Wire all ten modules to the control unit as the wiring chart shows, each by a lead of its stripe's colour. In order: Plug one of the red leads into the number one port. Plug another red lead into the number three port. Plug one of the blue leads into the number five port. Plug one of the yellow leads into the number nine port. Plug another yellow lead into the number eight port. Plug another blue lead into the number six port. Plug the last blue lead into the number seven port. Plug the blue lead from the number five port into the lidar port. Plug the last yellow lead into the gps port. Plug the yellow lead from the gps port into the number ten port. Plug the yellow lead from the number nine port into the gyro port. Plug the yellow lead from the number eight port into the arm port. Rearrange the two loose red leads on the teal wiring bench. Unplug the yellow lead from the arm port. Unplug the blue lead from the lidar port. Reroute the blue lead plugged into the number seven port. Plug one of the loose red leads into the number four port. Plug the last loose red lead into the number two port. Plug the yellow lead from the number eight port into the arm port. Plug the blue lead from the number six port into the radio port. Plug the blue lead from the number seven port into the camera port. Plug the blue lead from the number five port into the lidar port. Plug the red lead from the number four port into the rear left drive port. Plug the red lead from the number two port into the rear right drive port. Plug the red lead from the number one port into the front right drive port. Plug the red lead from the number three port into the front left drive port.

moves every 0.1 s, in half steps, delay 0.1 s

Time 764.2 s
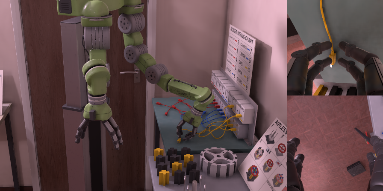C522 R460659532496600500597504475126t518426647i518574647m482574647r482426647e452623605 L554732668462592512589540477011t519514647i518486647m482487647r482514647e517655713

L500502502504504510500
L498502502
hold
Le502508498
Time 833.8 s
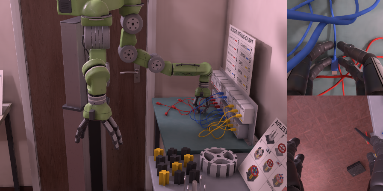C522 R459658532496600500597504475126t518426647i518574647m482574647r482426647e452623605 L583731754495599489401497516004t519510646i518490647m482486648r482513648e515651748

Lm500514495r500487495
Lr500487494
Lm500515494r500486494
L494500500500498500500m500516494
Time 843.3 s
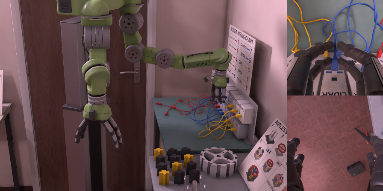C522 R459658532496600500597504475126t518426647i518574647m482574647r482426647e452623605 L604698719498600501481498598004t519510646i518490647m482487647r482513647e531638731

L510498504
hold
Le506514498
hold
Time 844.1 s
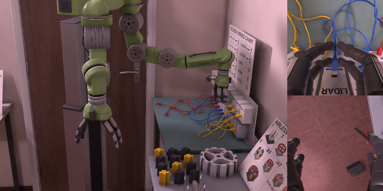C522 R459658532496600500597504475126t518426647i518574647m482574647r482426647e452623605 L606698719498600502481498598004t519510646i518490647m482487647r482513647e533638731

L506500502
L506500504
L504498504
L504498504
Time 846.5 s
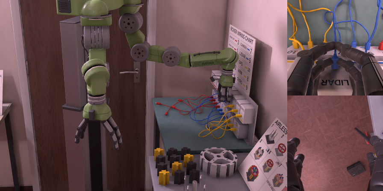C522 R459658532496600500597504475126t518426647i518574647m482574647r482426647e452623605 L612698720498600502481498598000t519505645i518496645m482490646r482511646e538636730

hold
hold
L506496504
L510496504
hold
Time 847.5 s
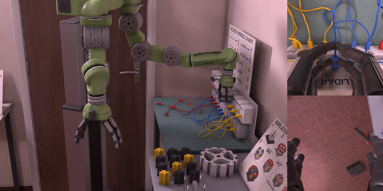C522 R459658532496600500597504475126t518426647i518574647m482574647r482426647e452623605 L612698720498600502481498598000t519505645i518496645m482490646r482510646e539636730

L504498504
L502498502
L500498502
L498498502
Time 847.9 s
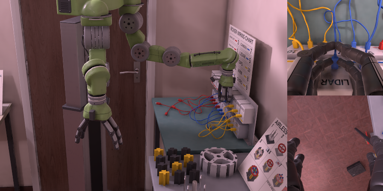C522 R459658532496600500597504475126t518426647i518574647m482574647r482426647e452623605 L612698720499600502481498598000t519505645i518496645m482490646r482511646e538636730

L496498502
L496498502
L494498502
hold
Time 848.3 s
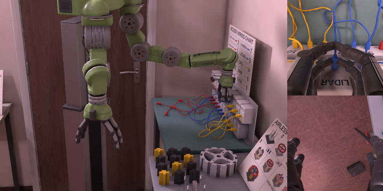C522 R460658532496600500597504475126t518426647i518574647m482574647r482426647e452623605 L612698720499600502481498598000t519505645i518496645m482490646r482511646e537636731

hold
L498498502t500475484i500537472r500460473
L500498504t500483490i500527482m500530482r500470482
L500498504t500500498i500505495m500510495r500490495e510506498
L500496502t500512502i500488501m500494501r500506501e508506498
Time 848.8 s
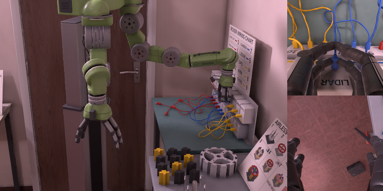C522 R459658532496600500597504475126t518426647i518574647m482574647r482426647e452623605 L612698720499600501481498598000t519505645i518495645m482490646r482511646e537636731

L500486502t500513502i500486502m500492501r500508501
L496472504t500510502m500491501r500509501
L482452514498496496500i500493501m500494500r500506500
L470444521498492494500m500498500r500502500
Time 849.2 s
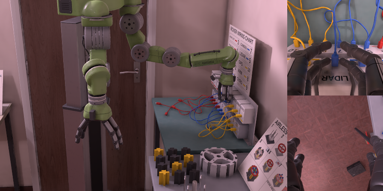C522 R460658532496600500597504475126t518426647i518574647m482574647r482426647e452623605 L612694720499600501481498598019t519518647i518483647m482481647r482519647e536636731

L476460516498494494500m500501500r500499500
L488484508
hold
hold
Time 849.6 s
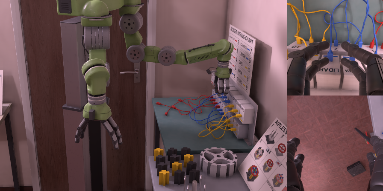C522 R459658532496600500597504475126t518426647i518574647m482574647r482426647e452623605 L608687722503600500477501597021t519518647i518482646m482481647r482519647e532636733

hold
hold
B496498496
L496498504 B485492486
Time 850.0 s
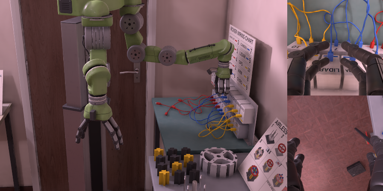C522 R460658532496600500597504475126t518426647i518574647m482574647r482426647e451623605 L609688722503600500477500597021t519518647i518482646m482481647r482519647e532635732

B472485475
B464481468
B466482470
B477488480
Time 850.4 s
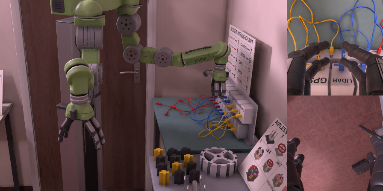C522 R434658530496600500595504468126t518426647i518574647m482574647r482426647e428623603 L597688709503600500485500599021t519518647i518482646m482481647r482519647e519636724

hold
hold
hold
hold
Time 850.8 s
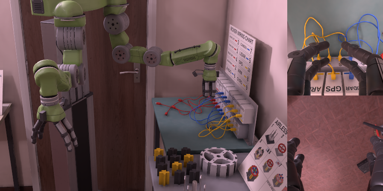C522 R424658530497600500594503466126t518426647i518574647m482574647r482426647e425623603 L591687705503600500487500599021t519518647i518481646m482481647r482519647e518635722

hold
hold
hold
L492496500500500500500
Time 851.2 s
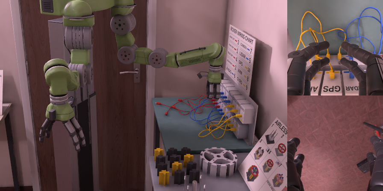C522 R425658530496600500594504466126t518426647i518574647m482574647r482426647e425623603 L592688705503600500487500599021t519518647i518481646m482481647r482519647e517636723

hold
hold
R506498504 L506504506500498500500i500501500m500501500r500499500
L498498508500496500500
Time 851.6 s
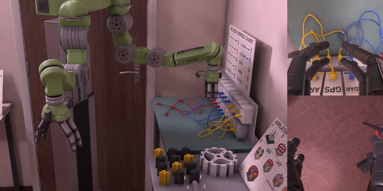C522 R425658530496600500594504466126t518426647i518574647m482574647r482426647e425623603 L592688705502600500487500599021t519518647i518481646m482481647r482519647e518635722

L490496514500492500500
L488498520500488500500
L490500524500484498500
L495502530500480500500
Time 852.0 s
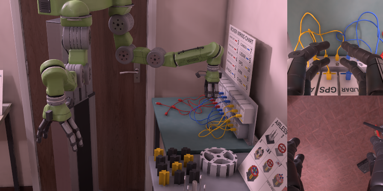C522 R424659530496600500594504466126t518426647i518574647m482574647r482426647e425623603 L591688708503600500480500598020t519518647i518482646m482482647r482518647e516636724

L495504538500476500500
L495504544500472500500
L491506548500468500500
L487504552500464500500
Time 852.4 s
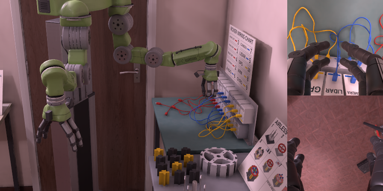C522 R425659530496600501594504466126t518426647i518574647m482574647r482426647e425623603 L589689716503600501462500593020t519518647i518482646m482482647r482518647e513636728

L487504554500464500500
L487504556500464500500
L489504556500462500500
L491504554500462500500
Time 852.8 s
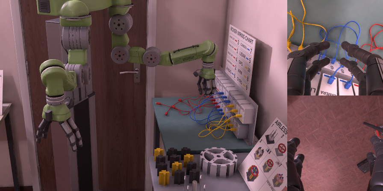C522 R425659530496600500594504466126t518426647i518574647m482574647r482426647e425623603 L585690727503600501439501579020t519518647i518482646m482482647r482518647e510637732

L491506554500464502500
L489504554500464500500
L487506554500462500500
L485506552500462500500
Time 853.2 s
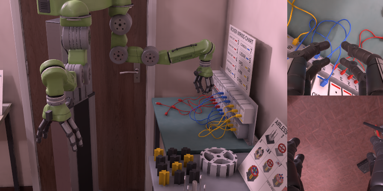C522 R425659530496600500594504466126t518426647i518574647m482574647r482426647e425623603 L582691738502600502419501559020t519518647i518482646m482482647r482518647e507637736

L483510552500464500500
L481510552500464500500
R500498502 L479514550500462500500
L475516548502462500500
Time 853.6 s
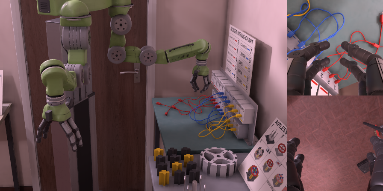C522 R425659530496600500594504466126t518426647i518574647m482574647r482426647e425623603 L578693748502600502406501535020t519518647i518482646m482482647r482518647e504638740

L473518547502464500500
L471518547500464500500
L469520547500464500500
L469520547500462500500
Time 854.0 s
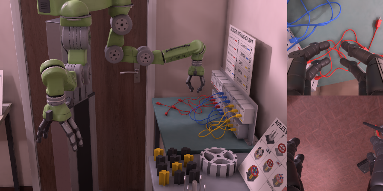C522 R425658530496600500594504466126t518426647i518574647m482574647r482426647e425623603 L571697756501600503400501508020t519518647i518482646m482482647r482518647e498639742

L471520547500462500500
L471522547500462502500
L469524543500464502500
L467526539500464500500
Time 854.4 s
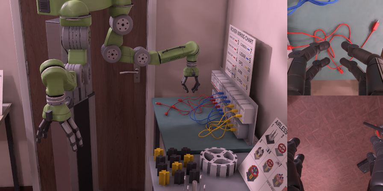C522 R425658530496600500594504466126t518426647i518574647m482574647r482426647e425623603 L565701764500600502401500484020t519518647i518482646m482482647r482518647e495640744

L463532533500464500500
L458538527502462500500
L456548519502462500500
L454554513500464500500
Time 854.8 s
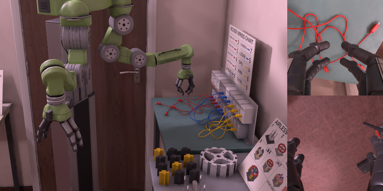C522 R425658530496600500594504466126t518426647i518574647m482574647r482426647e425623603 L557708769499600502409500458020t519518647i518482646m482482647r482518647e489643744

L458554509500468500500
L464552507500474500500
L476546504500484500500
L488538504500492500500
